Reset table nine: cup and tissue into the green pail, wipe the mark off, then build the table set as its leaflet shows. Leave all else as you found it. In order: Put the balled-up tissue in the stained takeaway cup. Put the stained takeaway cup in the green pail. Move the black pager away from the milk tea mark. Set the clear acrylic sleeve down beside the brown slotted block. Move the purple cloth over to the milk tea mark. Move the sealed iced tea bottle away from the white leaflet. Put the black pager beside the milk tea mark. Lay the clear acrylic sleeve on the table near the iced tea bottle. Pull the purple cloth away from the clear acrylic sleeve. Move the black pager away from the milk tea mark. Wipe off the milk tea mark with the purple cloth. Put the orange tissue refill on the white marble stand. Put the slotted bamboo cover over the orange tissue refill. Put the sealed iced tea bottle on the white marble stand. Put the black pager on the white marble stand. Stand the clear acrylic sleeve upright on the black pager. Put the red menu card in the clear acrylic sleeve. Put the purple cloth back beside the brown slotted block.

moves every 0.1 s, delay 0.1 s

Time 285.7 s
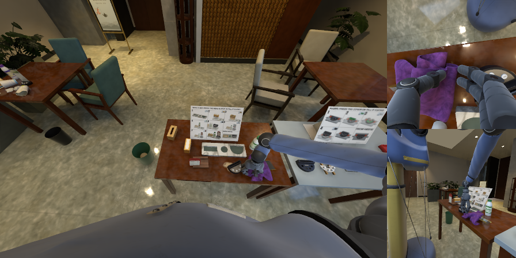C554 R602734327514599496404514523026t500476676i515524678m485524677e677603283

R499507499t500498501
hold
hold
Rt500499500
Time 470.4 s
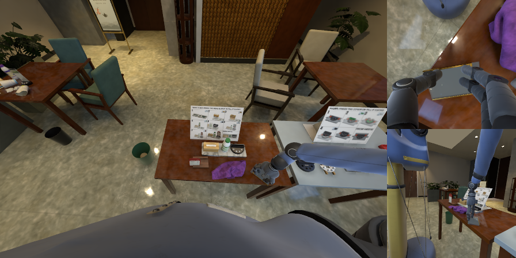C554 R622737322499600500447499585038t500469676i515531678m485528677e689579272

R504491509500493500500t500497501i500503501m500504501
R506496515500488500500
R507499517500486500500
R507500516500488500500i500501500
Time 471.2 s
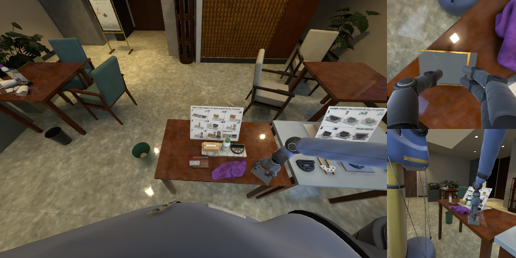C554 R626737330499600500429499570039t500468677i515530678m485530678e688578276

R495503485500508500500
R495503484500509500500t500499500i500501500
R494502483500509500500
R494502483499509500500m500499500
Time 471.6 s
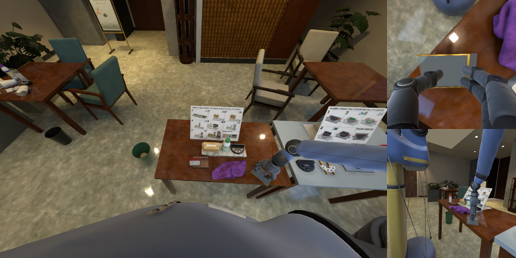C554 R625737326500600501437499578039t500470676i515530678m485532678e689578273

R495502484499509500500t500497501
R495502483499509500500m500498500
R495502483499509500500m500497500
R495502485499508500500t500497501
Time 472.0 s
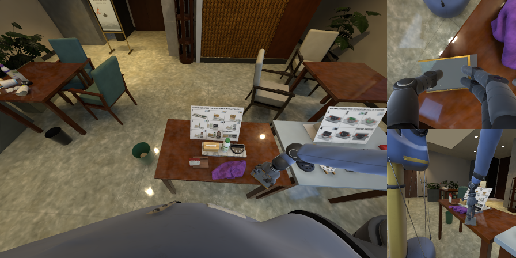C554 R623737321500600501448499586040t500469676i515531678m485532678e690579270

R496502489499505500500
Ri500499501m500497500
Rt500497501m500497500
hold
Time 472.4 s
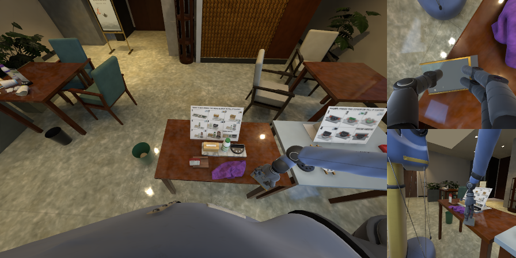C554 R622737317500600501455499589040t500468676i515531678m485531678e690579269

R499503496500501500500
R498503493500503500500
R497503490499504500500m500501500
R496503488499504499500t500497501i500499500
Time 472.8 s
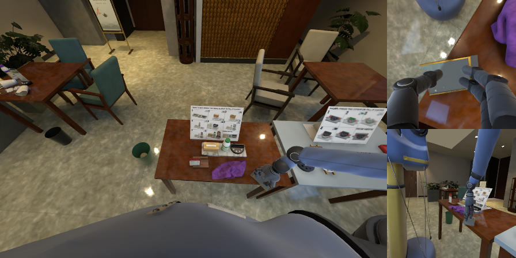C554 R621737316499600501457499590039t500468677i515531678m485529678e691579268

R497503488500505499500m500502500
R497503488500505500500e500500498
R497503488499504500500i500498500
R497503491t500496501
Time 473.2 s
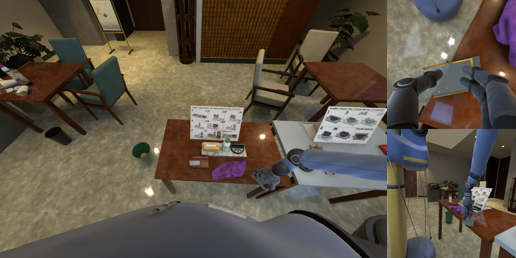C554 R620737313499600501463499593040t500469676i515532678m485530678e691579267

Ri500497500
R499502496500501500500
Rt500496501
hold
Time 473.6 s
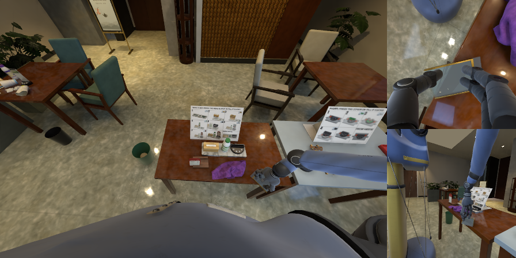C554 R620737312499600501465499594040t500469676i515531678m485531678e691579266

R499502496499500499500i500497500
R499502497496500498500
R499501498494500498500t500496501
R498500499492500497500t500500499
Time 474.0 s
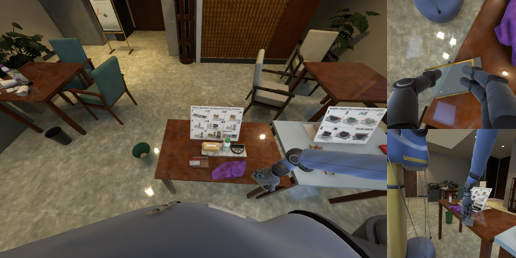C553 R620737312500600499465501594042t500466677i515531678m485530678e690579268

R498500499491500496500t500502499
R498501496493500497500t500503499i500497500
R498501492496500498500t500502500
R498501489
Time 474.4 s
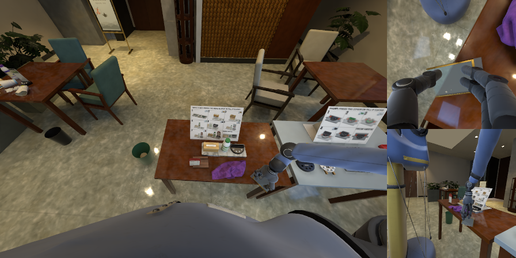C554 R620736312503599490465511593041t500467676i515530678m485530678e688581275

R498501489498500499500m500500501
R498501492i500499501
Ri500500501
hold
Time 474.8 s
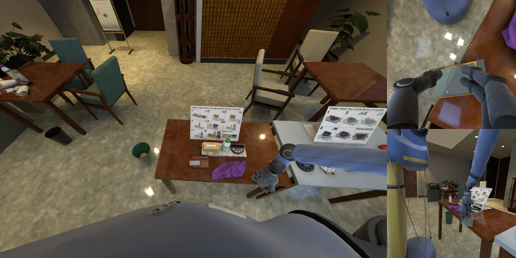C554 R619736309504599489465512593039t500468677i515528678m485531678e688581275

Ri500501500
R499501497i500502500
R499494497i500503500
R499485497
R499478499
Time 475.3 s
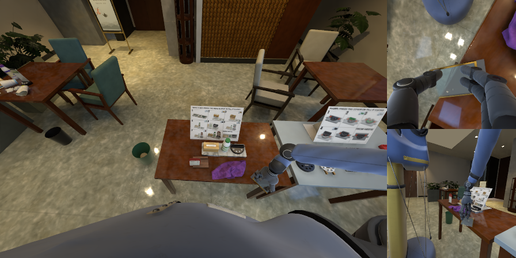C554 R619735308504599488465513593040t500468677i515529678m485531678e688581275

R499475499
R500472499e507485490
R502470497501500501500e509482482
R505477494506499504500e514480461
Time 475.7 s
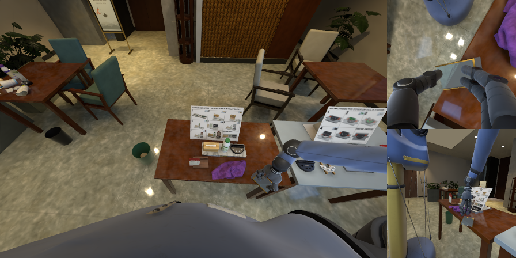C554 R619725308504599488465513593040t500468677i515531678m485531679e690576271

R508486490511498506500e517480441
R512491488515498508500e515476429
R514492488516498509500
R514493488517498510500
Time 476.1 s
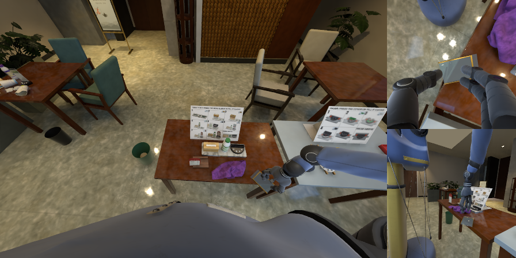C554 R623718305496600502463497593040t500468677i515531678m485531679e696567249

R514494488517498510500
R516494488517498509500
R516494488517498509500
R516494487518497510500
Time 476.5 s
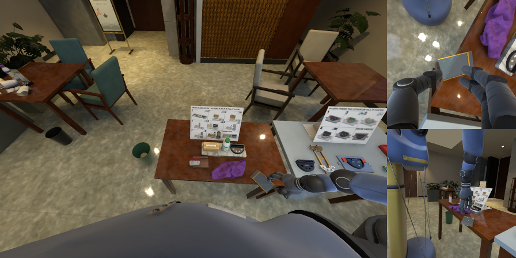C553 R629716302483595524462471588040t500468677i515531678m485531679e698556224

R515494488518497510500
R514496488518498509500
R513499489517498509500
R512502490517498509500
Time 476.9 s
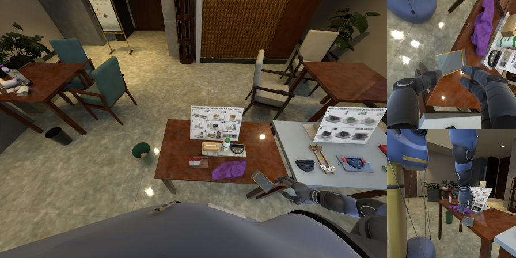C553 R634714298470585543464448578040t500468677i515531678m485531679e697549211

R511504491517498509500
R509506491517498509500
R507508493517498509500
R505511494518498509500e500544541
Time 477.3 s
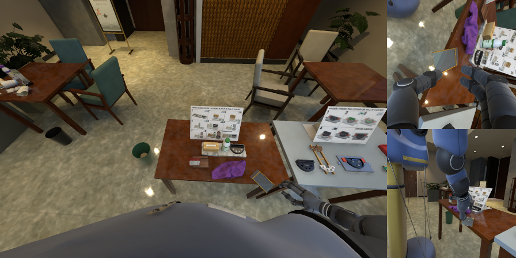C553 R639715295457565562471425559040t500468677i515531678m485531679e697553214

R504514495518498509500e498554541
R502517495519497510500e493571542
R501520494521497511500
R499522495521497511500
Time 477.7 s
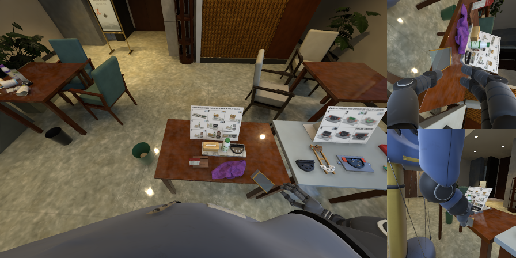C553 R642719294448545572479411541040t500468677i515531678m485531679e697568228

R497520496519498510500
R494514498513499508500e477567501
R494507498508500505500e484542486
R498505496506500503500e488530479
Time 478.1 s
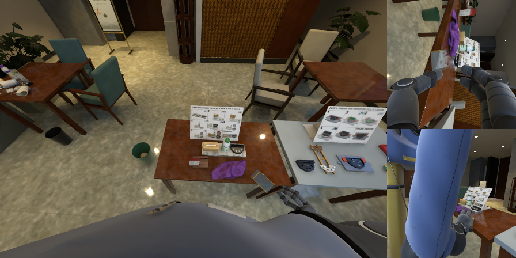C553 R641727293440519578492402517040t500468677i515531678m485531679e688600236

R499505498506500502500e488528477
R498506500506500503500e486527476
R499505500505500503500e486527474
R500506499505500503500e483528472
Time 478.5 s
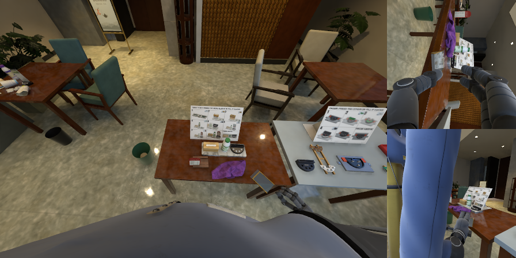C553 R641729293439509578496400509040t500468677i515531678m485531679e684611227

R500506499505500503500e480531470
R498507499506500503500e475536468
R498508499506500503500e472538467
R499513499504500502500e471537473
